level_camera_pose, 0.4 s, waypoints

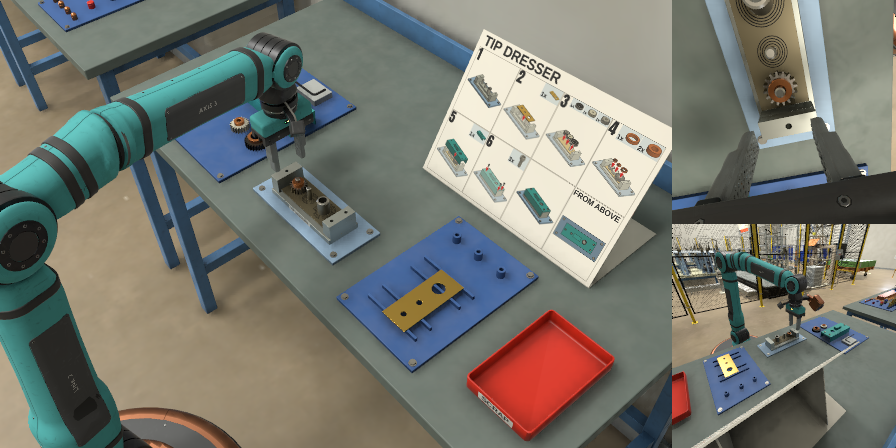R -160 928 1071, 0 100 0, -79 0 -62, 50. Camera 1018, -5 72 69, 100 7 0
R460732518500600500421500438050

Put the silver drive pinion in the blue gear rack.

R465743511500600500421500438050
